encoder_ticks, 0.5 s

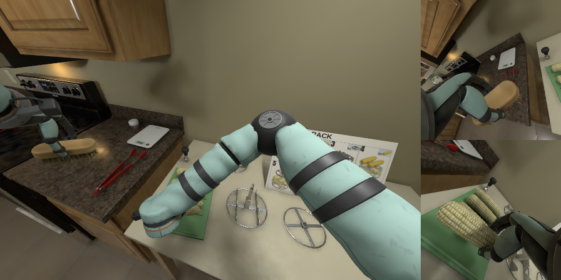R joints 109 12 -102 106 -145 102 -71, 372 66 962, 0 0 -100, 95 -32 0, 31, tips 12 17 104, 20 61 105, 3 62 105. L joints 107 98 -70 129 -128 109 -141, 402 305 1235, 0 0 -100, -94 -34 0, 37, tips 12 -13 104, 17 -62 105, 3 -63 105. Torso joints 300. Base. Camera 119 -5 1444, 80 -7 -60, -8 -100 1
3283,2182,891,3254,402,3208,1236,31,12,17,104,20,61,105,3,62,105,3262,3158,1246,3511,589,3288,448,37,12,-13,104,17,-62,105,3,-63,105,300,0,0,2048

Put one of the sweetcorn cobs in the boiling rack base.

3353,2223,947,3157,570,3430,1266,16,17,57,86,17,33,94,4,47,100,3253,3157,1243,3514,587,3279,456,22,14,-43,96,17,-43,100,3,-52,102,304,0,0,2048
